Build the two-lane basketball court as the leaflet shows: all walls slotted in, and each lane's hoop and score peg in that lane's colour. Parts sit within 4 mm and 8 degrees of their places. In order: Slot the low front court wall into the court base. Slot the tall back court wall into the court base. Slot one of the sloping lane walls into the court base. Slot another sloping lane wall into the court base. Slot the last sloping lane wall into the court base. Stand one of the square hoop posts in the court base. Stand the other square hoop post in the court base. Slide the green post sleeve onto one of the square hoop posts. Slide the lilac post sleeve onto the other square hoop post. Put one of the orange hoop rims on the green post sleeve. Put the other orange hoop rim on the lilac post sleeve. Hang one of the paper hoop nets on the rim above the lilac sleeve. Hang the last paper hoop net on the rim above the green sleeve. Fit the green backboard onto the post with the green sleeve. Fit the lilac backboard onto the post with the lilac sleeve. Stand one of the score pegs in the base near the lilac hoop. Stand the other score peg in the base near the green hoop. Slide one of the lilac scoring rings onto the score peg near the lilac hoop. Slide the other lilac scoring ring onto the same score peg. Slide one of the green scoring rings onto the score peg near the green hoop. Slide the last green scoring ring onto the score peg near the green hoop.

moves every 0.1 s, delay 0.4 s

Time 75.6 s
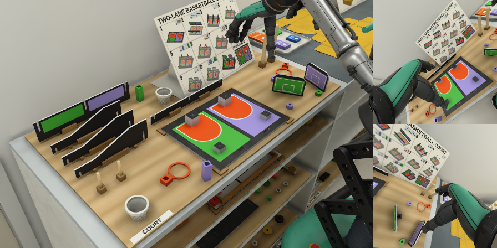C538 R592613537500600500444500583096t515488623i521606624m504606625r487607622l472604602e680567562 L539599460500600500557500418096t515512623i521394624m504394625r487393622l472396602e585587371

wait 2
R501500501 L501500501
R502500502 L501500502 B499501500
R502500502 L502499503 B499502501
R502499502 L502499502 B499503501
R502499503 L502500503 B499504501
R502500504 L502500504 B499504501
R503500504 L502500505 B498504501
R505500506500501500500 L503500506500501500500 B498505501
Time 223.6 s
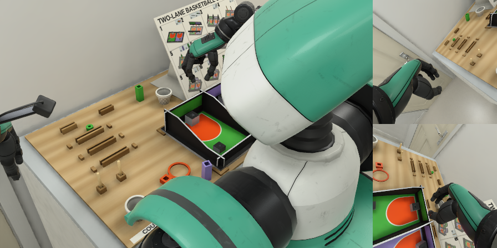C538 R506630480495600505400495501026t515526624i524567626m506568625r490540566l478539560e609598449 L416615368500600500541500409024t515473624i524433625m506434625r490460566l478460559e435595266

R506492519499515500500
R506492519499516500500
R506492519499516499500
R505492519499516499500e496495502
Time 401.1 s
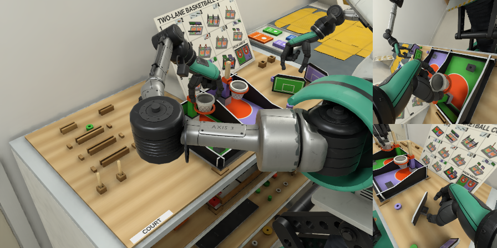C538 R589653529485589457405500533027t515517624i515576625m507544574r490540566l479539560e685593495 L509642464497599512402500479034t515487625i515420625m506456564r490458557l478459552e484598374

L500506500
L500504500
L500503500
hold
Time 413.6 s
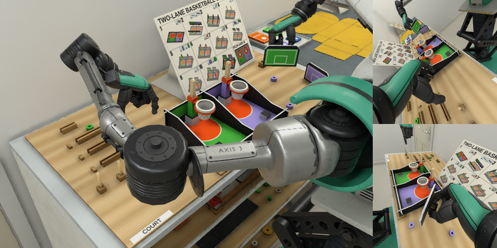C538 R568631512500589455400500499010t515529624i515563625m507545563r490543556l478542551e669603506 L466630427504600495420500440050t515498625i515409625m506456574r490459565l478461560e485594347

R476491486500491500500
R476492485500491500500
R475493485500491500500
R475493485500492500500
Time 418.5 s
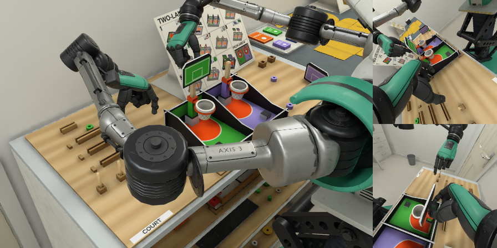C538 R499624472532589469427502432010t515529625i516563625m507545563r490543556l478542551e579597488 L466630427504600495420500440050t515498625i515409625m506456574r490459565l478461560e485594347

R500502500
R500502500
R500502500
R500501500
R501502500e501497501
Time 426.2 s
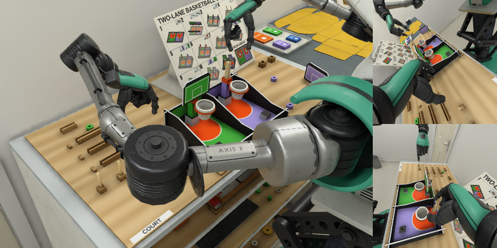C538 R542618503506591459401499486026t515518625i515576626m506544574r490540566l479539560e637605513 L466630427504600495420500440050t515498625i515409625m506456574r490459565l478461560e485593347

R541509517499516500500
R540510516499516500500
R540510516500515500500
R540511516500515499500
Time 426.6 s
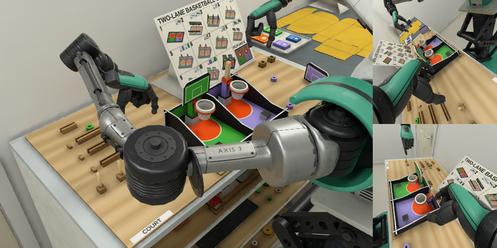C538 R559621512496590458400500509026t515518625i515576626m506544574r490540566l479539560e660603510 L466630427504600495420500440050t515498625i515409625m506456574r490459565l478461560e485593347

R540511516499516500500
R540510516499516500500
R540509516499516500500e529479468
R540509516499516500500
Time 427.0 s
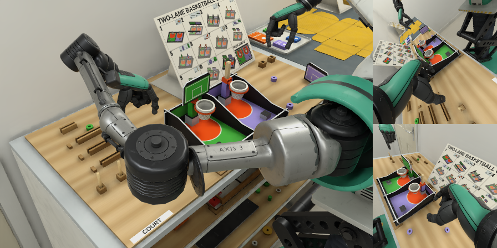C538 R574625518487590459404499529026t515518625i515576626m506544574r490540566l479539560e680595499 L466630427504600495420500440050t515498625i515409625m506456574r490459565l478461560e485593347

R540509517500516500500
R540510517500515500500 L500499500
R540511516499515500500
R539512515499516500500
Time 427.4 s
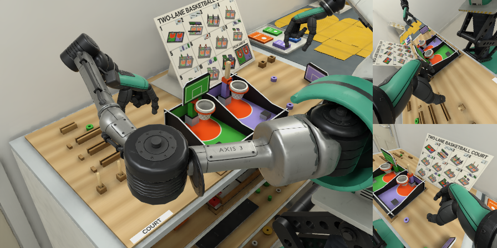C538 R593630526476590463416499554026t515518625i515576626m506544574r490540566l479539560e693586485 L466630427504600495420500440050t515498625i515409625m506456574r490459565l478461560e485594347

R535515514500515500500
R532519511500514499500
R527522509500513499500
R523525507500512500500
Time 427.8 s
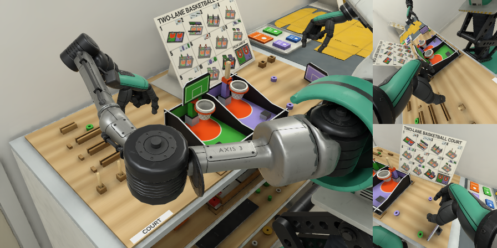C538 R609635533467589469431500572026t515518625i515576626m506544574r490540566l479539560e700579473 L466630427504600495420500440050t515498625i515409625m506456574r490459565l478461560e485593347

R519527505500511500500
R516526504500510499500
R511521503500508499500
R508515501500506500500
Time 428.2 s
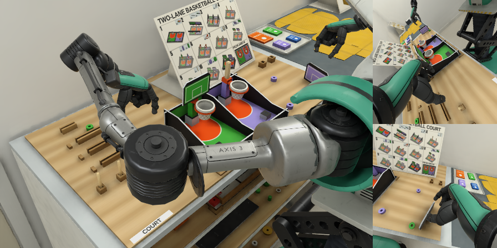C538 R620645538462589475446500584026t515518625i515576626m506544574r490540566l479539560e702577467 L466630427504600495420500440050t515498625i515409625m506456574r490459565l478461560e485593347

R504508500
hold
hold
hold
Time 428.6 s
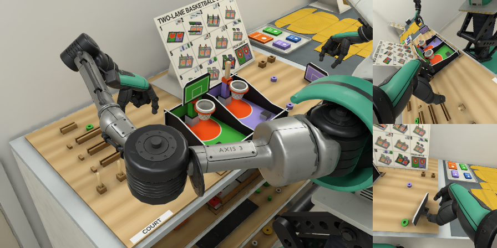C538 R624653539460589479454500589026t515518625i515576626m506544574r490540566l479539560e702576466 L466630427504600495420500440050t515498625i515409625m506456574r490459565l478461560e485593347

hold
R499503500
R497507499
R495512498
R493515496
R492515496
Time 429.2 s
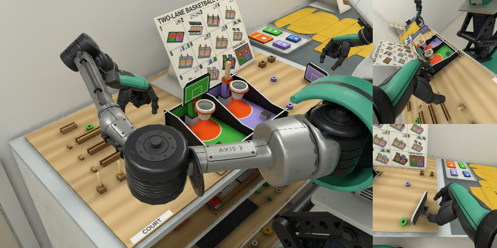C538 R624654539460589480455500589026t515518625i515576626m506544574r490540566l479539560e702576466 L466630427504600495420500440050t515498625i515409625m506456574r490459565l478461560e485593347

R493515497
R493516497
R494515497
R495511497
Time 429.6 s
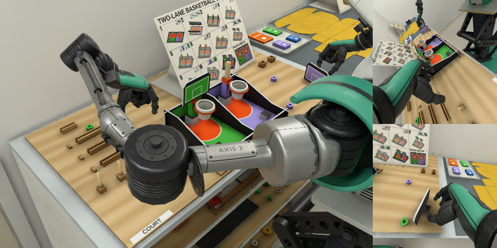C538 R622660538460589479455500589026t515518625i515576626m506544574r490540566l479539560e700577470 L466630427504600495420500440050t515498625i515409625m506456574r490459565l478461560e485593347

R496507498
R498503499501500500500
hold
hold
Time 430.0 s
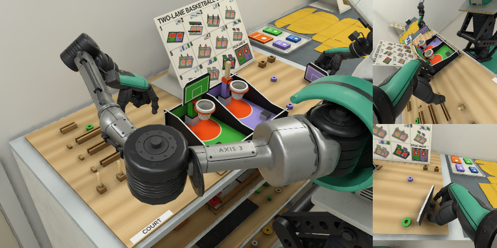C538 R619666536460589479455500589026t515518625i515576626m506544574r490540566l479539560e699578474 L466630427504600495420500440050t515498625i515409625m506456574r490459565l478461560e485593347

R500500500
hold
hold
hold
R500500500
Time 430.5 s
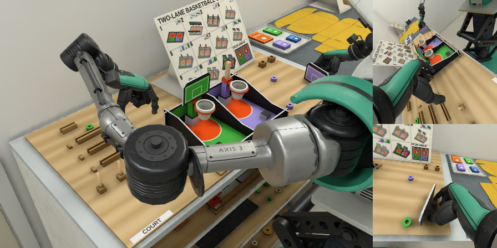C538 R618667536460589480455500589026t515518625i515576626m506544574r490540566l479539560e699578474 L466630427504600495420500440050t515498625i515409625m506456574r490459565l478461560e485593347

R500501499
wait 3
Rt500506500i500494500
hold
Rt500506500i500493500
Rt500505500i500493500
Rt500505500i500493500
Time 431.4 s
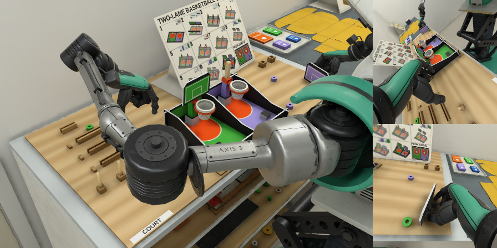C538 R618667536460589480455500589025t515519625i515575626m506544574r490540566l479539560e698578474 L466630427504600495420500440050t515498625i515409625m506456574r490459565l478461560e485593347

Rt500506500i500493500
Rt500506500i501493500
Rt500503499i501496499
Rt500507497i501492497m500500499r500500498l500500499
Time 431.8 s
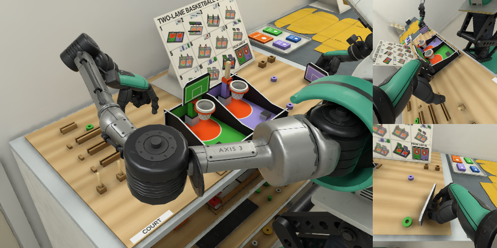C538 R618667536460589480455500589014t515526625i515567626m506544574r490540566l479539560e698578474 L466630427504600495420500440050t515498625i515409625m506456574r490459565l478461560e485593347

R499500500t501511496i502488496m500500497r500500497l501500497
Rt501513496
Rm500500497r500500497l501500497
Rt501512497m500500497r500500497l500500498
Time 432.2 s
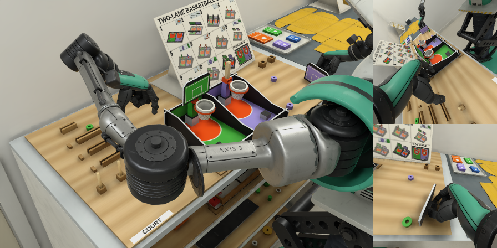C538 R618667536460589480455500589011t515528625i515563626m506544574r490540566l479539560e698578474 L466630427504600495420500440050t515498625i515409625m506456574r490459565l478461560e485593347

Ri501488496m500500497l500500498
Rm500500497r500500497l500500498
hold
R500499500m500500497r500501497l500501498
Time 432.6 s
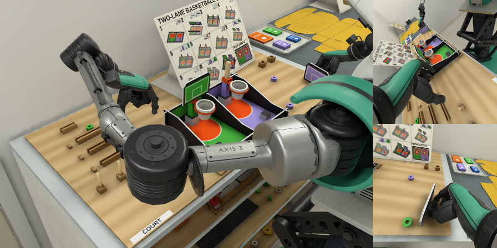C538 R618667536460589480455500589009t515529624i516563626m507544571r490540562l479539556e698578475 L466630427504600495420500440050t515498625i515409625m506456574r490459565l478461560e485593347

R500498500
R501497500m500500497r500501498l500501498
R501495499
R500492499m500501497r499501498l500501499
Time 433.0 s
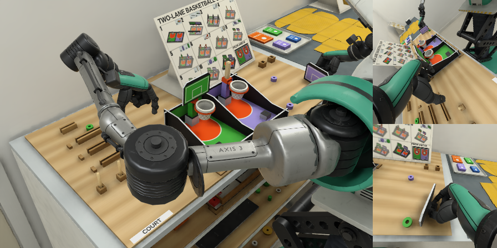C538 R618667536460589480455500589010t515529624i515562625m507544568r490540559l479539554e698578475 L466630427504600495420500440050t515498625i515409625m506456574r490459565l478461560e485593347

R500490500
R500488500
R499486500
R499485499
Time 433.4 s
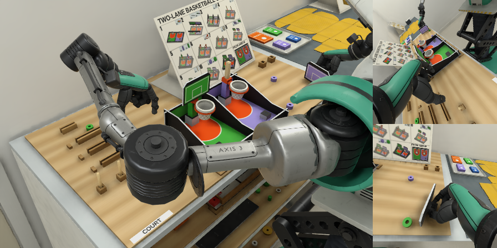C538 R618665536460589480455500589010t515529624i515562625m507544564r490541557l479541552e699577474 L466630427504600495420500440050t515498625i515409625m506456574r490459565l478461560e485593347

R497483499500497500500
R492481498500494500500
R486480497500490500500
R482481495499487500500
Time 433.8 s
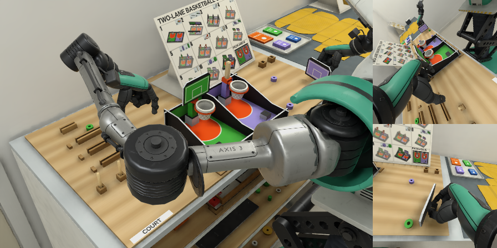C538 R618659536460589480455499589010t515529624i515562625m507545563r490542556l478541551e699575471 L466630427504600495420500440050t515498625i515409625m506456574r490459565l478461560e485593347

R479481494499485500500
R479482493500484500500
R478481493500484501500
R478481493500484501500
